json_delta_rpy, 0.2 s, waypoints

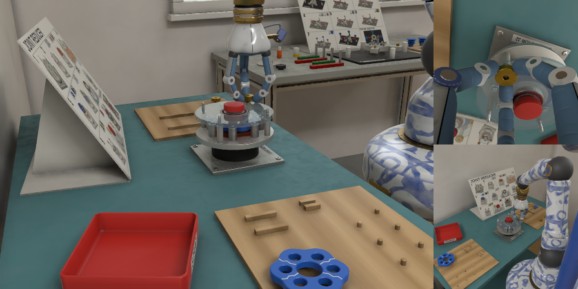R 392 -198 111, 1 0 -100, 22 98 0, 20, tips 0 -17 146, 16 8 146, -16 10 146. Base. Camera 758 666 361, -30 -88 -36, -94 33 -3

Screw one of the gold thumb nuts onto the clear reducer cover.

{"arm": {"position": {"x": 0.4, "y": -0.2, "z": 0.1}, "rotation": {"roll": 0.7, "pitch": 0.1, "yaw": -56.1}, "grip": 0.05, "thumb": {"thumb_x": 0.0, "thumb_y": 11.1, "thumb_z": -5.5}, "index": {"index_x": -15.6, "index_y": -5.7, "index_z": -7.1}, "middle": {"middle_x": 12.2, "middle_y": -7.4, "middle_z": -6.9}}, "base": {"forward": 0.1, "left": 0.2, "turn_left": 0.0}}
